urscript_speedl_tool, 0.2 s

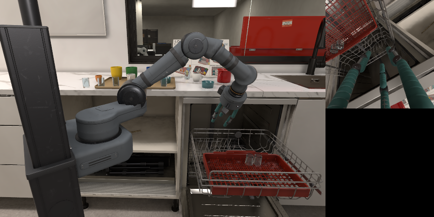R 289 374 908, -11 84 53, -98 0 -19, 56. Base. Camera 958, 0 33 94, 100 0 0

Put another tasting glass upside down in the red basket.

speedl(in_tool([-0.195, 0.191, -0.102, -0.72, -0.58, 1.01]), a=5)
rq_move(138)
set_base([0.000, 0.000, 0.00])
